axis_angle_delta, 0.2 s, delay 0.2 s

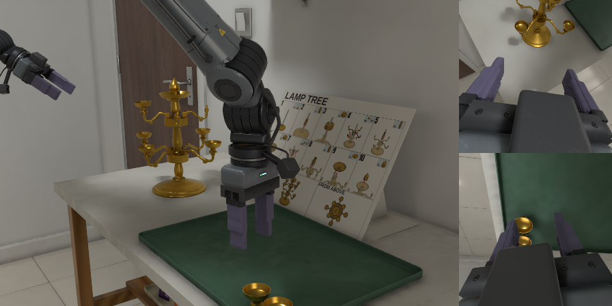R -66 -431 104, 0 0 -100, 94 -33 0, 57. L 309 238 275, 24 -77 -59, -95 -30 0, 94. Base. Camera -828 -702 450, 90 36 -25, 37 -93 -2

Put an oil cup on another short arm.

right position: -4.5 -2.3 -2.7; rotation: 0.02 -0.02 -1.00 5.0
left position: 0.0 0.0 0.0
base: 0.0 0.0 0.0
